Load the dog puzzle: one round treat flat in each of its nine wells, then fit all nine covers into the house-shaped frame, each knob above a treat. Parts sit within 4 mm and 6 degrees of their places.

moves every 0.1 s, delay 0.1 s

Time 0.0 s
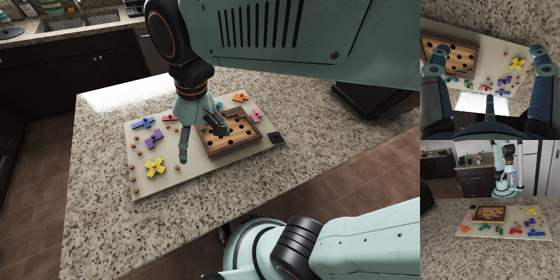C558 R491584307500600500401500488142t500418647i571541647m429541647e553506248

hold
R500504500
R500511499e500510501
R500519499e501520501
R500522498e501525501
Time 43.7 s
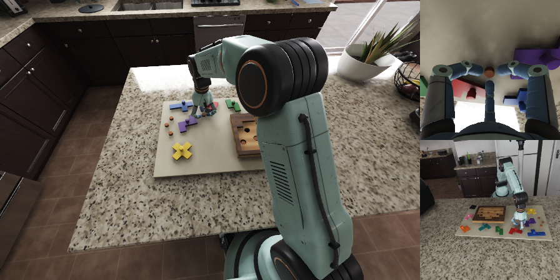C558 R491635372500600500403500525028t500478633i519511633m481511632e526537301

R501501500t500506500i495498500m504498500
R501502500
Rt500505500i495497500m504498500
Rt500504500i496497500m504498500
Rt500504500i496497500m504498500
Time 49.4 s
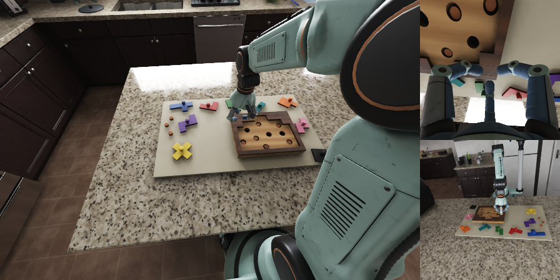C558 R526619354502600504405501532028t500478633i519511632m481510632e545515276

R438501503499499502500
R438501502
R439500502499500501500
R440499503499500501500
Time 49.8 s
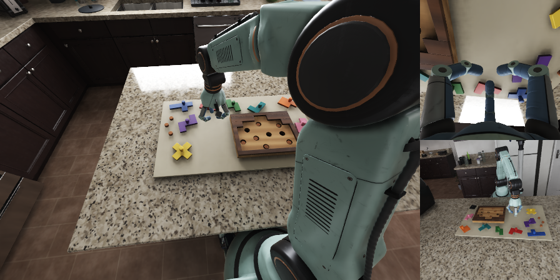C558 R499619355501600503405500531028t500478633i519511632m481510632e535519282

R438500504499499501500
R437502503499499501500
R436503502
R436505502
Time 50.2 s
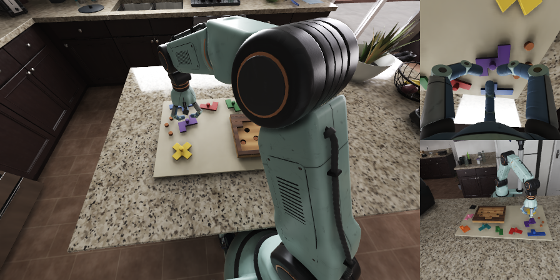C558 R471619356501600501405501531028t500478633i519511632m481510632e522527289

R445511502499500501500
R457518501
R474521501
R489519501500499501500
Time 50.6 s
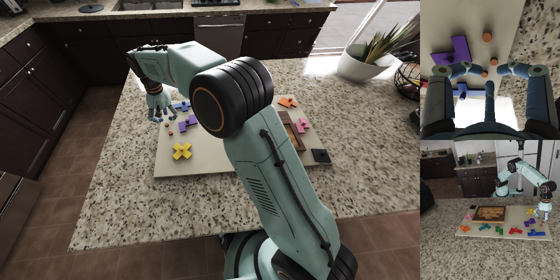C558 R449625357501600500405501531028t500478633i519511632m481511632e507541294

R497511501
hold
R500501500
hold
R500501499
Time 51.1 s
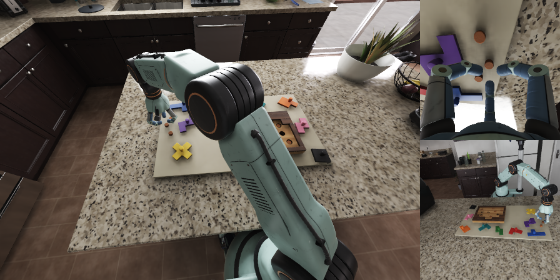C558 R447629357500600500405500530028t500478633i519511632m481511632e505544296

R501506499
R502512499
R501514499
R500512499
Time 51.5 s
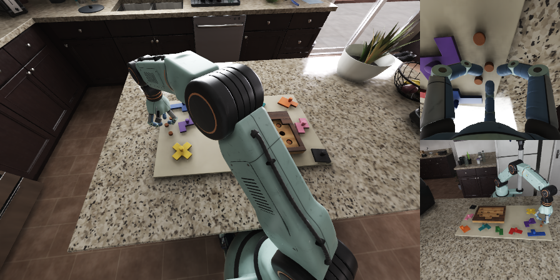C558 R448631357500600500405500530028t500478633i519511632m481511632e505544296

hold
hold
R501500500
hold
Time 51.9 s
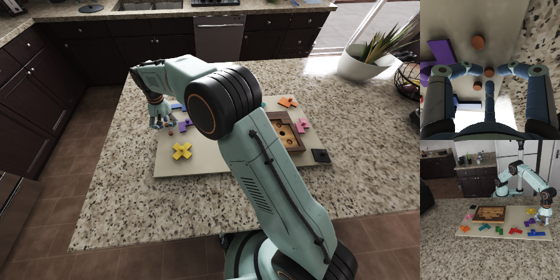C558 R448635356500600500405500530028t500478633i519511632m481511632e505545296

Rt500506500i496498500m504498500
hold
R500501500t500505500i496498500
Rt500504500i496498500m504498500
